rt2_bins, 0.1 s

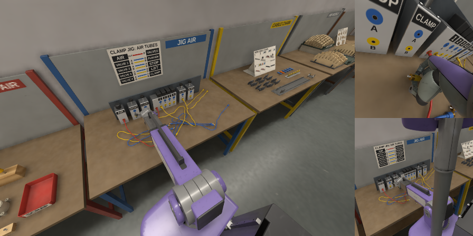R 717 -193 17, 6 7 -100, 62 -78 -2, 0, tips 17 41 102, 20 50 101, 7 33 70, -8 29 63, -17 31 56. Base. Camera 16 118 838, 51 -45 -73, -66 -75 0

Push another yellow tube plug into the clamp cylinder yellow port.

0 128 128 124 125 127 136 255 128 128 128 128 128 128 128 128 128 128 128 128 128 128 128 128 128 128
